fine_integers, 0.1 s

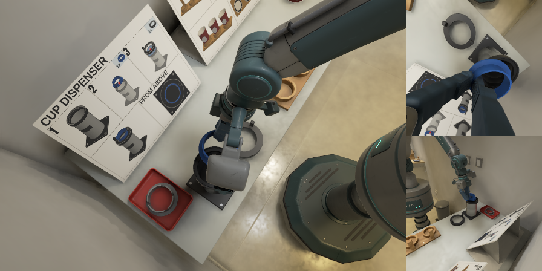R 443 396 199, 11 20 -97, -60 79 10, 5. Base. Camera 278 534 755, 32 -17 -93, -63 -77 -7
44305,39642,19930,-9293,28095,2362,490,0,0,0

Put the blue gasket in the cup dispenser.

41892,42683,19480,-7917,28523,2365,0,-2,6,2
